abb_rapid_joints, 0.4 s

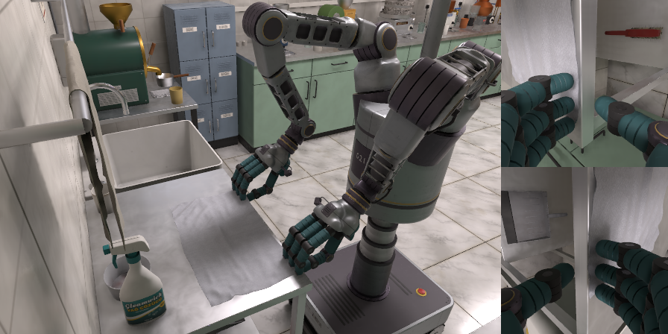R joints -9 74 -26 139 -3 -78 5, 557 -216 863, 72 0 -69, 69 0 72, 29, tips 0 -30 232, 37 28 235, 0 28 234, -37 29 235. L joints 23 69 2 140 -2 -78 -31, 557 196 864, 72 0 -69, -69 0 -72, 29, tips 0 30 231, 37 -27 235, 0 -27 235, -37 -27 234. Torso joints 257. Camera 1034 856 1695, -36 -78 -52, -91 42 0
T_ROB_R: MoveAbsJ [-8.5,74.4,-26.1,139.5,-3.1,-78.1,4.7], vmax, fine, tool0;
T_ROB_R: g_MoveTo 29.2;
T_ROB_R: Set_thumb [0.0,-29.7,231.6];
T_ROB_R: Set_index [36.8,27.9,234.9];
T_ROB_R: Set_middle [0.0,27.8,234.5];
T_ROB_R: Set_ring [-36.8,28.7,234.8];
T_ROB_L: MoveAbsJ [22.9,68.8,2.3,139.6,-1.6,-77.9,-30.9], vmax, fine, tool0;
T_ROB_L: g_MoveTo 28.7;
T_ROB_L: Set_thumb [0.0,30.0,231.4];
T_ROB_L: Set_index [36.8,-27.3,234.6];
T_ROB_L: Set_middle [0.0,-27.0,234.6];
T_ROB_L: Set_ring [-36.8,-27.4,234.5];
Set_torso [257.2];

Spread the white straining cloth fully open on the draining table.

T_ROB_R: MoveAbsJ [-5.5,80.8,-25.1,138.6,-2.2,-91.8,4.4], vmax, fine, tool0;
T_ROB_R: g_MoveTo 20.0;
T_ROB_R: Set_thumb [0.0,-25.7,231.6];
T_ROB_R: Set_index [36.9,21.9,234.9];
T_ROB_R: Set_middle [0.0,22.7,234.0];
T_ROB_R: Set_ring [-36.9,23.7,234.8];
T_ROB_L: MoveAbsJ [24.7,75.0,-0.3,138.7,-8.9,-89.7,-30.5], vmax, fine, tool0;
T_ROB_L: g_MoveTo 19.3;
T_ROB_L: Set_thumb [0.0,25.2,232.4];
T_ROB_L: Set_index [36.9,-21.5,234.7];
T_ROB_L: Set_middle [0.0,-21.4,234.7];
T_ROB_L: Set_ring [-36.9,-22.2,234.5];
